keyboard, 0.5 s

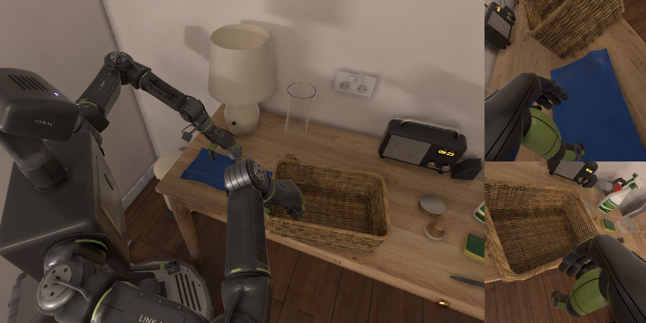R 81 643 420, 0 100 -3, 91 2 41, 30, tips 14 25 124, 21 69 125, 4 70 125, -13 70 122, -27 72 109. L -86 782 735, 0 100 -2, -97 0 24, 68, tips 15 -5 124, 21 -88 126, 4 -88 125, -13 -89 121, -27 -87 110. Camera 863, -2 73 68, 100 3 0

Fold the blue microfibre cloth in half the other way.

R> d40 r2 s52 i1 e5 L> d18 f8 s7 e8 l3
